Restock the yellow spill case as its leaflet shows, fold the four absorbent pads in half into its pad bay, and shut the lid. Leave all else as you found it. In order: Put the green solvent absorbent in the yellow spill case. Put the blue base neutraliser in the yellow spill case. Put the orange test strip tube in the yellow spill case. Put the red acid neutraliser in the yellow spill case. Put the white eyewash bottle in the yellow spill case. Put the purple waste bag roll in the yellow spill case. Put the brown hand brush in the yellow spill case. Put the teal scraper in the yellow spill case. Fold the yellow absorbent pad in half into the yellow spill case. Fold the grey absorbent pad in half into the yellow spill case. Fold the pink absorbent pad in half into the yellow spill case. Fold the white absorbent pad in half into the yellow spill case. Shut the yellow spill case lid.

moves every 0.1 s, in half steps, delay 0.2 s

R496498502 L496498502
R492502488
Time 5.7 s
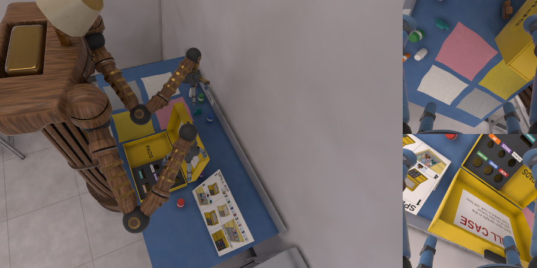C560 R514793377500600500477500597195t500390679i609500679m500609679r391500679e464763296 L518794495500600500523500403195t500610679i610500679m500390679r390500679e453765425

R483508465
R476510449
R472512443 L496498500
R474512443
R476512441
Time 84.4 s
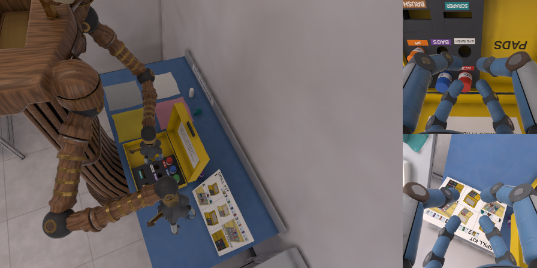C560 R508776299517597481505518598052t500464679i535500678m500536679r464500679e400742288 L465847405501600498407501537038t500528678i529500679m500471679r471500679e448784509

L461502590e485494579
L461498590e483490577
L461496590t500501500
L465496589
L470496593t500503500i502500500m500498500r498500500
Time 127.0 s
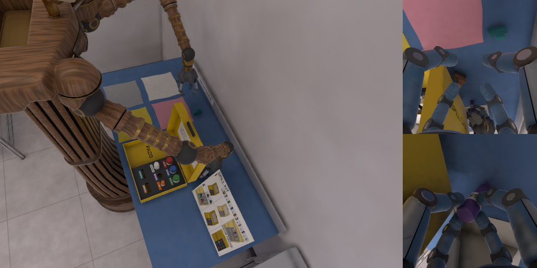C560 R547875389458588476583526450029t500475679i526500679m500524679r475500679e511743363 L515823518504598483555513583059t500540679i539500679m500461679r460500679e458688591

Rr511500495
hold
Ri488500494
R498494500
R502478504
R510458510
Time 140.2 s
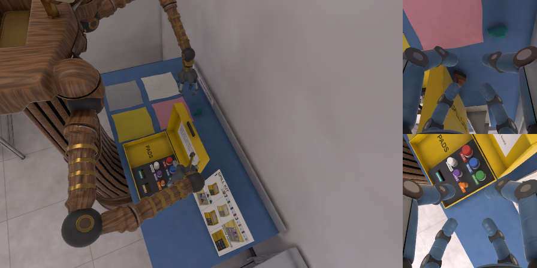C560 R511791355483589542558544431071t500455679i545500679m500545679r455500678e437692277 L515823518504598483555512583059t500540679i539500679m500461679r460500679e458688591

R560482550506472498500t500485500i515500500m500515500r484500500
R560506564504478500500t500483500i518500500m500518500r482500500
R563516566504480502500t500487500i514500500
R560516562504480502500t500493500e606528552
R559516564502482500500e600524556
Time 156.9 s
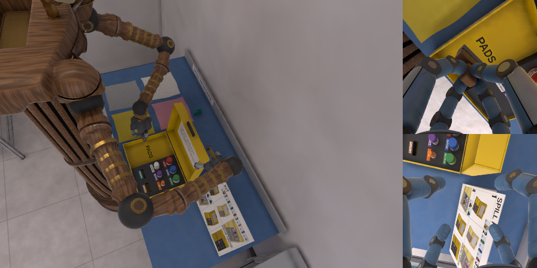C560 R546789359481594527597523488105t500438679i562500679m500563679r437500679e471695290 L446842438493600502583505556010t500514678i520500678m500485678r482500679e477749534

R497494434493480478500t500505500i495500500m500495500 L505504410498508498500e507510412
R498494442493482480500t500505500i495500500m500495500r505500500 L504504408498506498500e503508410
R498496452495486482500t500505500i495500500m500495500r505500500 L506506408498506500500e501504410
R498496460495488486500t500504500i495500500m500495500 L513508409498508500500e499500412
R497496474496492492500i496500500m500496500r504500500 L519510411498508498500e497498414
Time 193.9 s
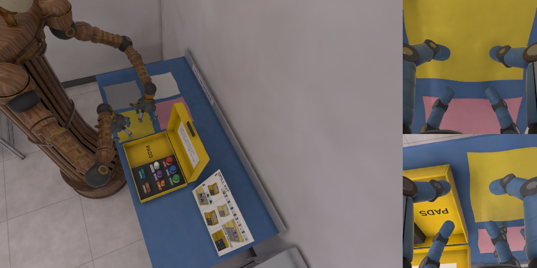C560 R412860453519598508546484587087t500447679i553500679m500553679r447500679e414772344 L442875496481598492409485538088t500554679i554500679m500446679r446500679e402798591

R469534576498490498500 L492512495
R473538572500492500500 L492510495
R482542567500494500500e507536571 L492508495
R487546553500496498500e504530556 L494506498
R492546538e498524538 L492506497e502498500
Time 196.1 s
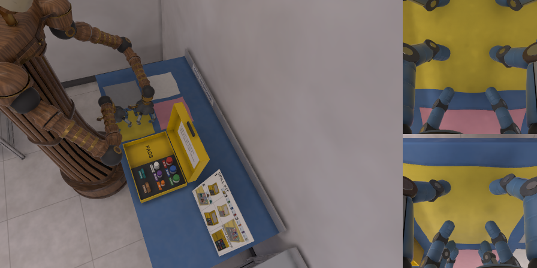C560 R403882480519598508536486592087t500447679i553500679m500553679r447500679e419792377 L439881494481598492409485538088t500554679i554500679m500446679r446500679e401800590

R498518500 L498518498
R496512500 L496514498
R498506498
R498506498
hold
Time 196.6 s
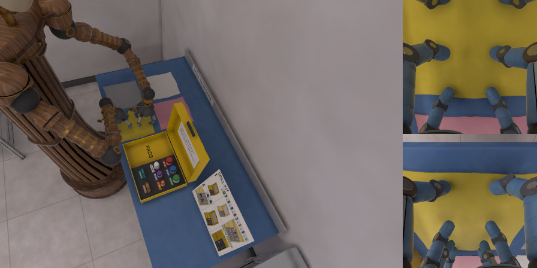C560 R403886481519598508536486592086t500447679i553500679m500553679r447500679e418794378 L439886494481598492409485538088t500554679i554500679m500446678r446500679e400802589

hold
R496506498r501500499 L500502500t500495500i495500500m500504501r504500501
R492506495t500505499i492499498m500491498r510500497 L502504500m500507500r507500500
R490506495t500511497i483499496m500483495r518500495 L504504500t500495500i495500500m500504500r504499500
R490506495t500515496i477498493m500477493r523500493 L504504500t500495500i493500500m499506500r507498500
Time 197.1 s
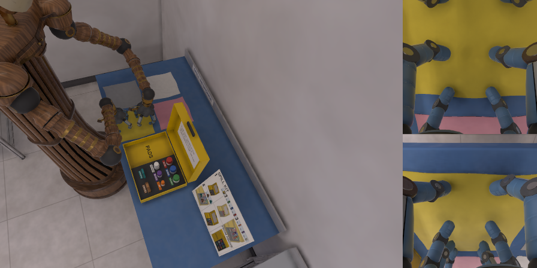C560 R403886480518598508535486593085t500448678i552501678m500553679r448500679e418794378 L439886494481598492409486538084t500551679i552500679m501448679r447501679e400802589

R490504495t500514496i481499494m500482494r518500494 L504504502t500495500i495500500m499509500r510497500
R492500495t500508499i491500498m500491498r510500498 L504504502t500493500i493500500m498511501r511497501
R492498497t500492504i511500506m500511506r489500506 L502504502t500493500i495500500m498511500r511497500
R492500497t500496505i508500507m500508507r492500507 L502504502t500493500i493500500m498506500r506497500
R492500495t500503503i500500505m500500505r494500505 L502506500t500490500i489500500m498506500r506497500
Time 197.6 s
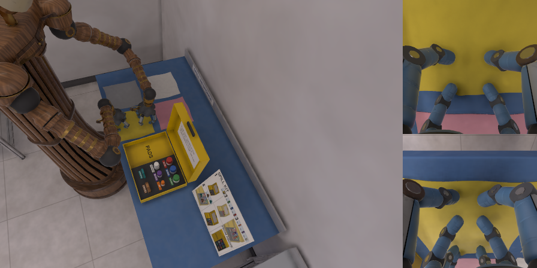C560 R401888479519598508536486592045t500465674i530500672m500530672r472500672e417795377 L441887495481598492409486538065t500543679i543500679m502458679r458503679e400802588

R490504493t500507503i492500502m500492502r503500502 L504506498t500493500i488500500m498507500r508497500
R488506495t500509501i491499501m500489500r510500500 L504504498t500494500i489500500m498510500r512496500
R490506495t500502499i495498498m500494498r507500498 L504504500t500493500m498507500r513496500
R490506497t500508496i486498493m500486493r516500493 L506504500t500495500i494500500m498510500r512497500
R492506497t500513494i479498490m500479490r522500490 L506504500t500493500i494500500m498507500r507497500
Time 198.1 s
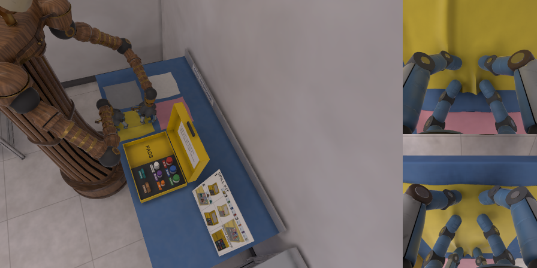C560 R399887479519598508536486592040t500470678i529502679m500529679r468500679e417795377 L442887496481598492409485538043t500531679i529500679m502469679r468503679e401801588

R490504497t500513495i481499491m500481491r519500491 L504504500t500495500i494500500m498510500r506497500
R492502495t500508497i489500495m500489495r511500495 L504504502t500493500i492500500m498507500r506497500
R492500497t500502500i498500500m500498500r502500500 L504504502t500490500
R492500497t500496503i504501504m500505504r495501504 L504504502t500495500i494500499m497505500r506497500
Ri505501504r495501504 Lt500494500i494500499m498504500r506496500
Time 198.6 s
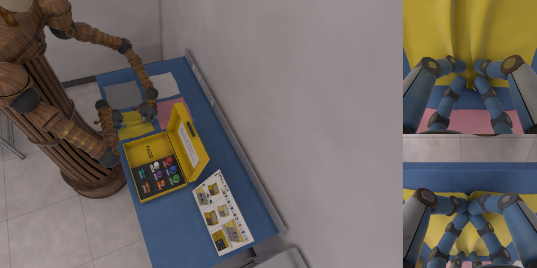C560 R397888478519598508536486592008t500484672i511499670m500511670r488499670e416796377 L444887497481598492409485538021t500521679i521500680m503481679r480503679e401801588

Rt500499502i501501501m500501501r499501502 Lt500498499i497500499m498500500r502496499
Rt500496505i506500506m500506506r493500506 Lt500492496i490500495m499508495r509496495
Rt500497504r495500505 Lt500487493i483500490m499516490r517496490
Rt500498503i504500504m500503504r497500504 Lt500485492i479500487m499520488r521497487
Rt500500502i499500502m500497501r502500501 Lt500492496i487501493m498512494r513498493
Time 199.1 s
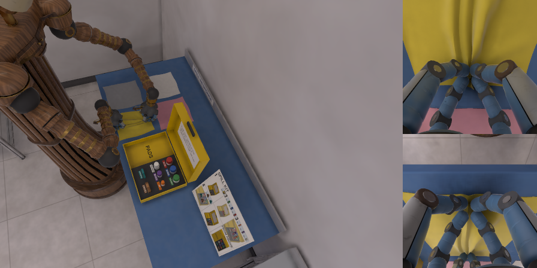C560 R396888478519598508536486592016t500482676i517500676m500517676r482500676e415796377 L445888497481598492409485538006t500512677i513499677m501487677r486502677e402801588

Rt500501502i499500502m500495500r504500501 Lt500497499i494502497m498506498r506498497
Rt500501502i498500501m500495500r504500500 Lt500497498
Rt500502501i497500501m500495500r505500500 Lt500496497i492501495m498507496r508498495
Rt500503501i496500501m500495500r506500500 Lt500494496i489500494m498510494r511497494
Rt500504501i495499500m500495500r505500500 Lt500492496i487500493m498512493r513497493
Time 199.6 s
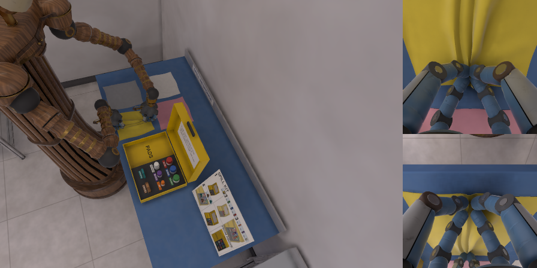C560 R396888478519598508536486592012t500483678i515501678m500515679r483500679e416796377 L445888497481598492409485538003t500511677i511500677m502488677r487503677e402801588

Rt500504501i500499500m500494500r506500500 Lt500494497i489500494m498510495r511498494
Rt500505500m500493499r506500499 Lt500492495i487500492m499512493r513498492
R504506500t500500499m500491500r507500499 L498498500t500490494i484500490m499515491r517498490
R502496500m500491499r509501500 L498490500t500489493i482500489m499517489r519498489
R500484500m500491498r510501499 L498478500t500490494i484500490m499515491r516498490
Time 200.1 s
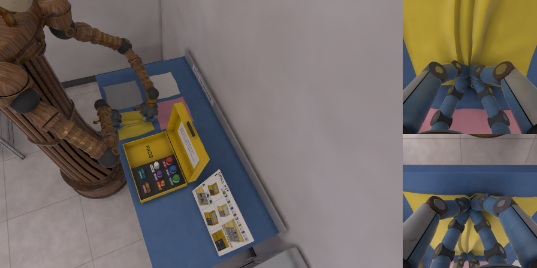C560 R396888478518598508536486592003t500488680i514501679m500511681r488499681e416796377 L445888497481598492409485538002t500510677i511500677m501488677r487502677e402801588

R500468498t500504499i495500498m499491496r512501497e512486499 L498466498t500495497i491500495m499509495r510498495
R500458498t500510496i487501493m499483490r517501488 L498458498t500497499i495499497m498506497r507498496e512484507
R500452498t500515491i479501487m498475483r524502481 L498454498e513482509
R498450498t500517490i476501485m498471482r528502479 L498452498t500494497i491500495m499509495r510498494e512484507
R498450496i478502486m498474482r527501480 L498452496t500495497i492500496r510498495e512486505
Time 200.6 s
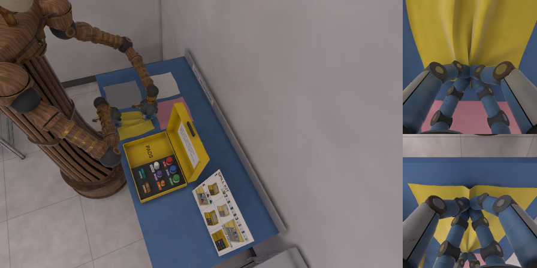C560 R397880478519598508536485592000t500488679i513499679m502507682r491498683e418794376 L445880497481598492409485538003t500511677i511500677m501488677r487502678e403799590

R501450492m499476482 L502452496m499508496r509498495e516486501
R505450490m499476481 L504452494t500495497i491500495m499509495r510498495e518486499
R507452490r527501482 L503452490i492500496m499508496r509498495e518486497
R509454487i479501487 L507452486t500494497i490500495m499510495r511499494e522486493
R511460481t500513492 L511456485t500500501i501500501m499498501r498499501e527486490
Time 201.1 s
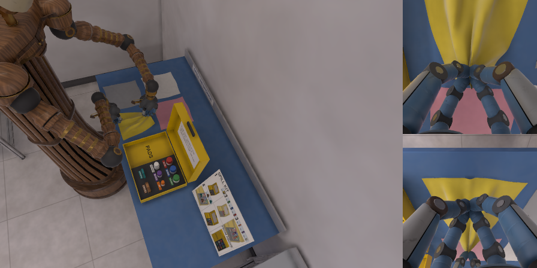C560 R398867477519598508536485592000t500490678i512499678m501508680r490500681e420789374 L446867496481598492409486538003t500511678i511500677m501488677r487501678e406795591

R516466475 L517462479t500497501i497500501
R520472467 L520470471m499498501
R522482463 L520480465t500495500i495500500
R526490464 L525488462t500493499i492501501
R524496465 L524492465t500492500i491501500
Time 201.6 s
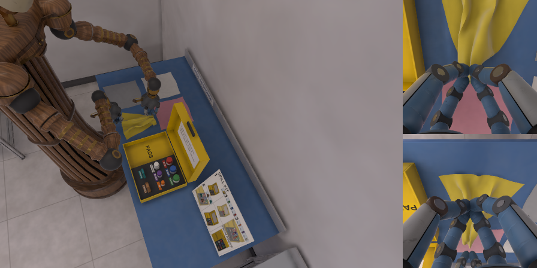C560 R402857470519598508536485592000t500491677i512500678m501508680r490500681e422783368 L450857490481598492409485538006t500510680i511499680m500485679r485500679e413792588

R522498469 L520494471t500492499i490502498m500502499r502500499
R516498475 L516496477t500490493i485502489m500511494r512500494
R511498481 L511496481t500485488i477503483m500520489r520500489
R505500488 L505496488t500482486i472503479m501524486r524501486
L500498496i473503481
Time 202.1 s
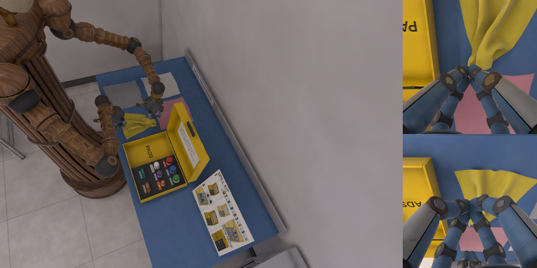C560 R409856462519598508536485592000t500491677i512500678m501508680r490500681e420776357 L456856482480598492409485538001t500508681i509497682m499487678r487499678e420791580

Lt500482489r521500487
hold
hold
hold
R500502506500502498500t500511493i481500489m499477485r524500484 L496502500t500484490i476502484m501518489r519500489
R499508514t500506497i489500494m499488491r514500490 L494508502500502502500t500492494i486502490m501511495r512500494
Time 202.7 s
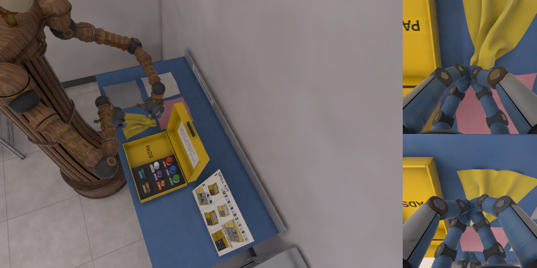C560 R409856461519598508536485592000t500491677i512500678m501508680r490500681e420775355 L457855482481598492409485538000t500508680i509498681m499490677r489500678e421790579

R498512524502502496500t500494500i503500499m499505497r496500496 L492512503498506504500t500506499i502502496m501498500r499500499
R502514530502504494500t500497501i501500501m499504498r497500498 L492514505498508504500t500503499i501502498m501499502r500500501
R502516532502506494500t500492501i506501501m499508499r492499499e506520534 L490518507498508504500t500507499i506501498m501494501r495499500
R500518534t500496501i503501501m499505500r496500500 L488520505498508504500t500502500i502501500m501497501r498499501e500500500
R498520534502504496500t500491500i508500500m499509500r491500500 L488520505500508504500t500507500i507500500m501493500r493499500
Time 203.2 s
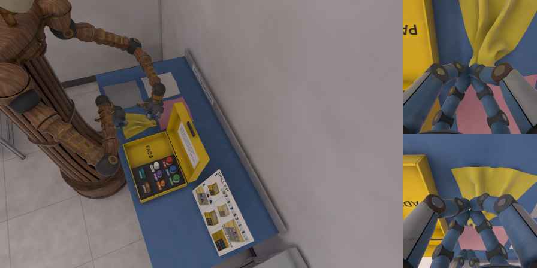C560 R410859466521597509537484591005t500487678i514499678m501512678r487500678e420780360 L456858482478597492411483541005t500512679i512499679m499488678r487501678e420791579

R498518536502506494500t500498500i503500500m500503500r497500500 L488520503500508504500t500502500i503500500m500497500r498500500
R500518536502506494500t500493501i507500501m500508501r493500501 L488520503498508506500t500507500i508500500m500492500r493500500
R500518536502504494500t500497501i504500501m500504501r497500501 L490520505498508504500t500502500i503500500m500498500r498500500
R502520532502504494500t500492500i509500500m500509500r492500500 L492522505500508504500t500507500i507500500m500493500r493500500
R502524528502504496500t500499500i502500500m500502500r498500500 L492524503500506504500t500510500i511500500m500489500r489500500
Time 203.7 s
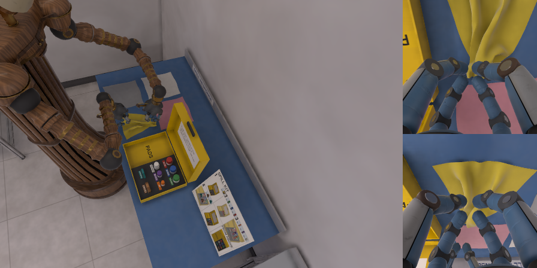C560 R411864476526596509541481589021t500479679i520500679m500520678r480500679e421786371 L453864484473596492415480549017t500519679i518500679m500482679r482500679e419792579

R507532522502502496500t500494500i506500500m500506500r493500500 L492526501500504502500t500515500i516500500m500484500r484500500
R511540517t500490500i510500500m500510501r490500500 L494528502500502500500t500517500i518500501m500482501r482500501
R511540511500502498500t500485500i515500500m500515500r485500500 L496526502500502500500t500513500i514500501m500486501r486500501
R510536507t500483500i518500500m500518500r482500500e497504508 L496524502t500507500i508500500
R508530505t500483500i519500500m500519500r481500500 L496518500
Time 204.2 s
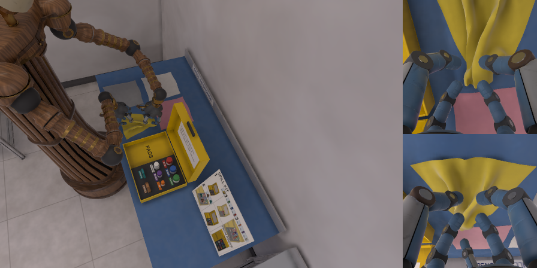C560 R413872483529595509543478588040t500470679i529500679m500529679r471500679e419792378 L451871485470595493418478553051t500536679i535500679m500465679r465500679e417795578

R506524502t500482500i519500500m500519500r481500500 L498514500
R500512500t500482500i519500500m500519500r481500500
hold
R498498500 L498498498
hold
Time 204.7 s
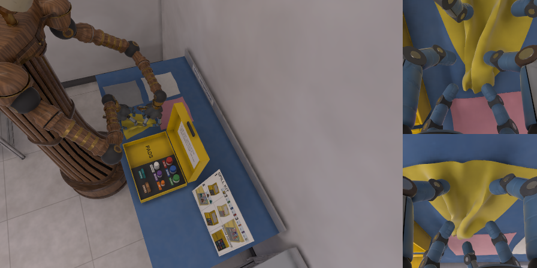C560 R415880485530595509544479587095t500442679i556500679m500556679r444500679e418794380 L451876485470595493418478553066t500543679i543500679m500457679r457500679e416796577

hold
hold
R500504498 L500506500
R500508498 L500514498
R500510500 L498520498
R500510500 L498524498
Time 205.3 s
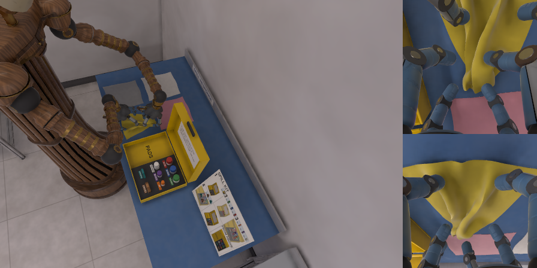C560 R415880485530595509543478587108t500436679i563500679m500564679r437500679e418794380 L451877485470595493418478553066t500543679i543500679m500457679r457500679e416796577

R498512500 L498524498e503504492
R498512500 L498522498e505502492
R498510500 L498518498
R498508498502498500500 L498514496
R498504498
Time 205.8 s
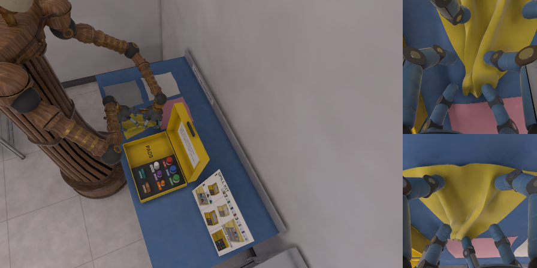C560 R416884485530595509544478587108t500436679i563500679m500564679r437500679e418795380 L452883485470595493418478553066t500543679i543500679m500457679r457500679e416798575

R498502498500500500500
L500500500
L500500500
hold
Rt500499500 Lr500499500
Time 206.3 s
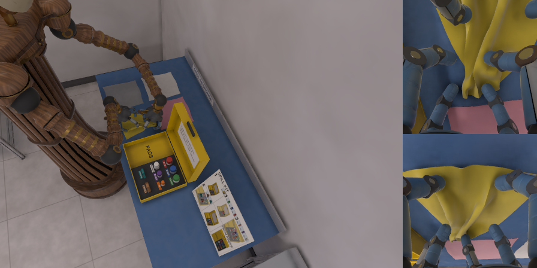C560 R416885485529595509543479588107t500437679i563500679m500564679r437500679e418795380 L452885485470595493418478553066t500543679i543500679m500457679r457500679e416798575

Rt500502500i498500500m500498500r502500500 Lt500497500i498500501m500503500r503499500
R496502496i497500500m500497500r503500500 Lt500496499i496500499m500506498r505500498
R495502490t500509498i488500498m500488498r512500498 Lt500491497i487500496m500514495r514500495
R493504488t500515497i479499496m500479496r521500496 L500500498t500485494i479500491m500522491r521500491
R493504488t500517496i476499494m500476494r524500494 L502500498t500486494i480500492m500520492r520500492
R493502488t500515497i480499495m500480495r520500495 L502498500
R495502488t500512498i485500497m500486497r514500497 L502498500t500495499i493500498m500507498r507500498
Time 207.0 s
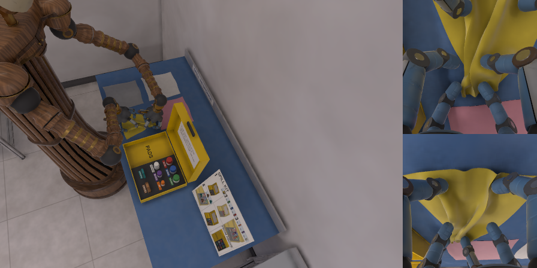C560 R415885483529595509543478588088t500445677i553501677m500553677r447500677e417795379 L452885485470595493418478553043t500533676i531500675m500470675r470500675e416798574

R495502488t500510498i489500498m500490498r510500498 L502500500t500496500r504500500
R495500490t500508499i492500499m500492499r508500499 L502500500i497500500m500503500r503500500
R495500490t500507499i493500499m500493499r507500499 L502500500t500496500i497500500m500504500r504500500
R495500490t500506500i494500499m500494499r506500499 L502500500i496500500
R495500490t500506500i494500499m500494499r506500499 L502500500t500496499i496500499m500505499r504500499
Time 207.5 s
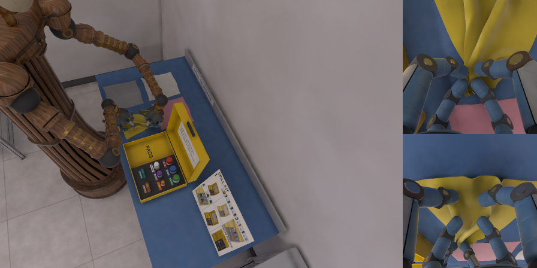C560 R414886481530595509543478588045t500465673i529500672m500530672r471500672e416795376 L453886485470595493418478553018t500522673i517500670m500484670r484500670e416798574

R495502490t500490506i513500508m500513508r487500508 Lt500496499i496500499m499505498r505499498
Rt500494506i510500508m500510508r490500508 L500500500i497500499m499505498r505499498
Rt500497504i508500506m500508506r492500506 Lt500497500i497500500m499505498r505499499
Rt500499501i502500501m500503501r498500501 L498498500m499506498
Rt500505498i491500497m500491497r510500497 Lt500497499i497500499r506499498
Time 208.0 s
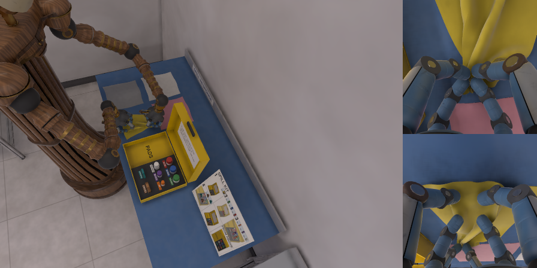C560 R413887478530595509543478588048t500465677i533500677m500533677r467500677e416795374 L454886485470595493418478553010t500517672i512500670m501487671r487501670e416798574

Rt500510496i483500493m500483493r517500493 Lt500496499i496499499m498507497r507499497
Rt500513495i480500491m500480491r520500491 Li496499498m498508496
R498500498t500508497i488500495m500487495r512500495 Li496499499
Rt500492504i514500506m500513506r486500506 Lt500497499i498499500m498506497r505499498
R498500498 Lt500499500i501499501m498503499r502499499
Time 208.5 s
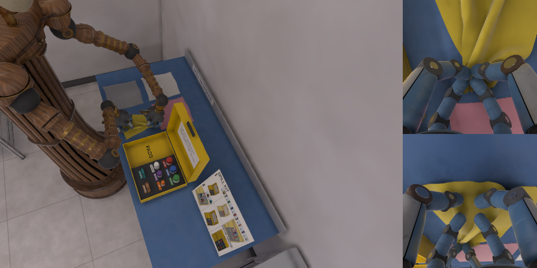C560 R413887478529595509543478588026t500475675i520500673m500520673r481500673e416795374 L454886485470595493418478553009t500516673i511501670m502487672r487501672e416798574

Lt500501501i504499502m498501500r500499501
Ri506500502 Lt500503502i506499504m498498502r498499503
Rt500496502 Lt500504502i507499504m498497502r496499503
Rt500496502i503500501 Lt500503502m499497502r496499502
Rt500495502 Lt500502502i504500502m500496502r496500502
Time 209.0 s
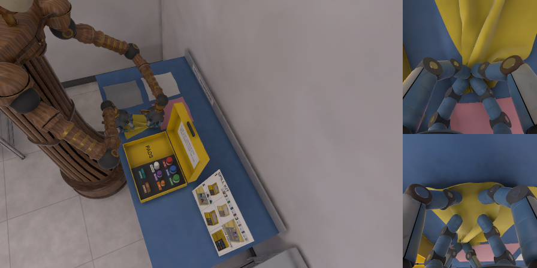C560 R413887478530595509543478588043t500470678i531500678m500532679r468500679e416795374 L454886485470595493418478553011t500517675i514500673m501486674r486501674e416798574

Lt500502502i504500502m500496502r497500502
Rt500494502i503500501 Lr497500502
Rt500494502
Rt500493502 Li502500501m500498501r498500501
hold
Ri503500501 Lt500501500m500499501
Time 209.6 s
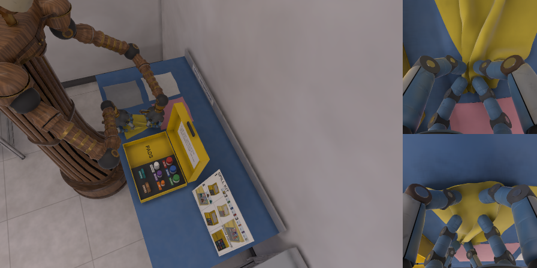C560 R413887478530595509543478588045t500469678i533500678m500533679r467500679e416795374 L454886485470595493418478553021t500521678i521500677m500481677r480500677e416798574

Rt500494502 Li501500501m500499501
R498504498
Lr499500500
R498506498t500494503i502500502
hold
Rt500493503
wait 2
R498504498
R496502498i503499501
R494502498t500493503
R492504495t500493503
R490504493
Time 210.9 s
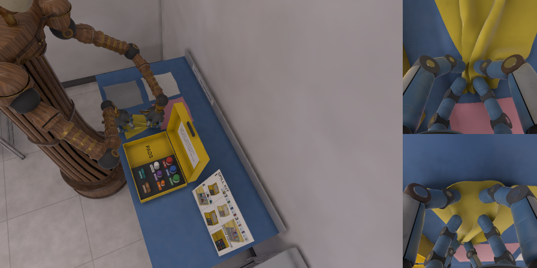C560 R413886478529595509543478588046t500467679i533500679m500533679r467500679e416795374 L454886485470595493418478553024t500522678i523500678m500479678r479500678e416798574

R488504493
R488504493
R488504495
R490504495e504496498
R488504495i503499500
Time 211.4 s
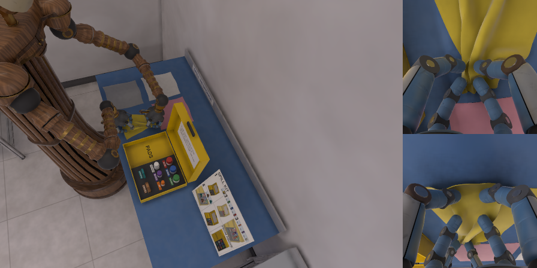C560 R412886477530595509543478588046t500467679i533500679m500533679r467500679e415795373 L454886485470595493418478553024t500522678i523500678m500479678r479500678e416798574

R490504495
Ri502499500
Rt500492502
hold
Li499500500m500501500
R494498498i501500500 L500500500t500498500i497500499m500503499r503500499
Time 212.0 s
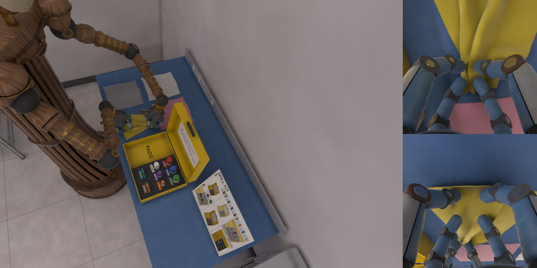C560 R411886477530595509543478588047t500467679i534500679m500533679r467500679e416794373 L454886485470595493418478553024t500522678i523500678m500479678r479500678e416798574

R496492498t500490502i503500500m500503500r498500500 L502500500t500498499i497500498
R500484498t500492502i502500500 L502500500
R502480502m500503500r497500500 L502500500t500499499i498500499m500502499
R507482509t500498499i506500500m500507500r492500500 L502500500t500499500r501500500
R511488513t500504498i502500500m500503500r497500500 L502500500
R515492515t500499498i506500500m500507500r493500500 L504500500
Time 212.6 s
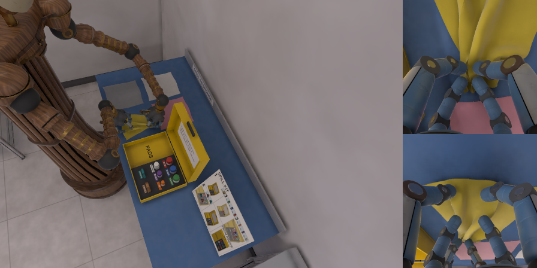C560 R411883477530595509543478588059t500457681i536500679m500535679r465500679e416794373 L455886485470595493418478553019t500520677i520500677m500481677r481500677e417798574

R515492515t500501499i502500500m500502500r498500500
R513494513t500494500i507500500m500507500r493500500
R509498511t500490500i511500500m500511500r489500500
R506504506t500485500i516500500m500516500r484500500
R502510502t500487500i514500500m500514500r486500500
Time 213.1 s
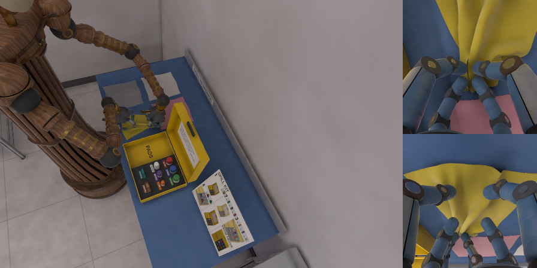C560 R415881481529595509543478588066t500457679i542500679m500542679r458500679e418793376 L456886486470595493418478553017t500519677i519500677m500482677r482500677e417798573

R500508500
hold
R498500498
hold
hold
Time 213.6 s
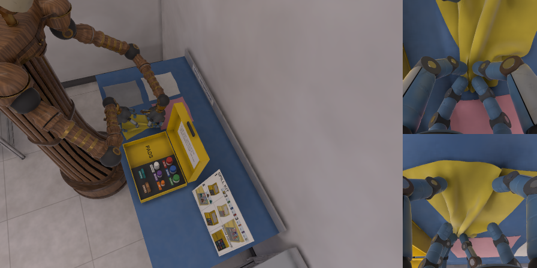C560 R416883482529595509543478588100t500440679i559500679m500559679r441500679e418794377 L456886486470595493418478553017t500519677i519500677m500482677r482500677e417798573

Ri501500500
R498498500
R496500504
R493500508
R491500509
R491502509
R493504508
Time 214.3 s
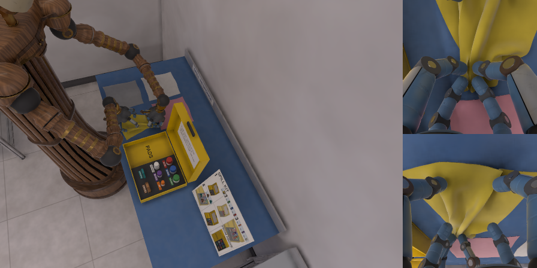C560 R416883483529595509543478588100t500440679i560500679m500559679r441500679e418794378 L456886486470595493418478553017t500519677i519500677m500482677r482500677e417798573

R496504506
R496506502
hold
R496502498
hold
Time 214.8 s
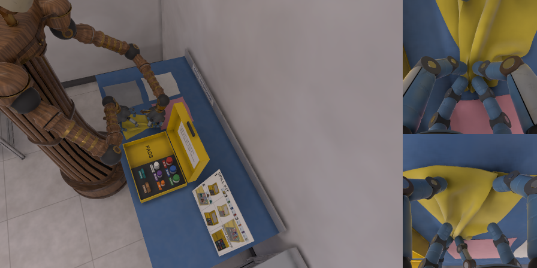C560 R415884485530595509543478588100t500440679i560500679m500559679r441500679e417796380 L456886486470595493418478553017t500519677i519500677m500482677r482500677e417798573

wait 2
Rt500502500i498500500m500498500r502500500
R496500500t500504499i495500499m500495499r505500499
R494500498t500504499
R494500498t500504499i495500499m500495499r505500499
R494500498t500503500
R494500498i497500500m500497500r503500500
